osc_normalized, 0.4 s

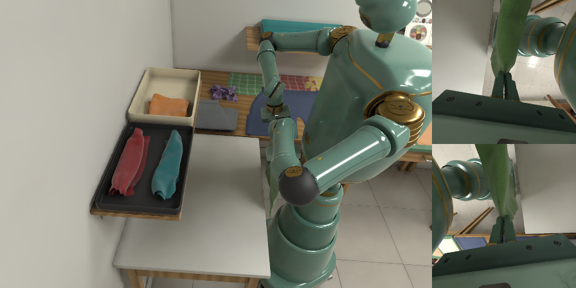R 232 -116 226, -22 4 -98, 98 0 -22, 5. L 233 112 228, -21 -3 -98, -98 1 21, 5. Base. Camera 491 851 1028, -1 -74 -68, -100 -4 5

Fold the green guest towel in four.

[0.174, -0.011, -0.078, 0.012, -0.063, -0.013, 0.92, 0.180, 0.005, -0.076, -0.012, -0.064, -0.002, 0.92, 0.000, 0.000, 0.000]
